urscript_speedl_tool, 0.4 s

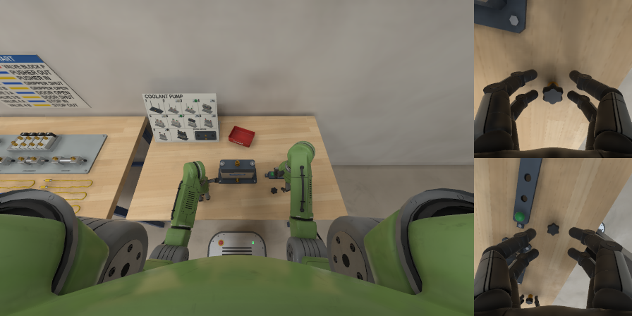R 220 711 283, 0 100 0, 35 0 -94, 48, tips 18 -32 146, 18 32 147, -18 32 147, -18 -32 147. L -172 824 268, -1 100 0, 18 0 -98, 47, tips 18 32 147, 18 -31 146, -18 -32 147, -18 32 147. Base. Head 0 60. Camera 858, 0 87 50, 100 0 0

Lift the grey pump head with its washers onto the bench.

speedl(in_tool([0.000, 0.000, 0.006, 0.00, 0.00, 0.00]), a=5) # right
rq_move(158) # right
set_thumb([0.000, 0.000, 0.000]) # right
set_index([0.000, 0.000, 0.000]) # right
set_middle([0.000, 0.000, 0.000]) # right
set_ring([0.000, 0.000, 0.000]) # right
speedl(in_tool([0.000, 0.000, -0.016, 0.00, 0.00, 0.02]), a=5) # left
rq_move(159) # left
set_thumb([0.000, 0.000, 0.000]) # left
set_index([0.000, 0.000, 0.000]) # left
set_middle([0.000, 0.000, 0.000]) # left
set_ring([0.000, 0.000, 0.000]) # left
set_base([0.000, 0.000, 0.000])
set_head([0.00, 0.00])
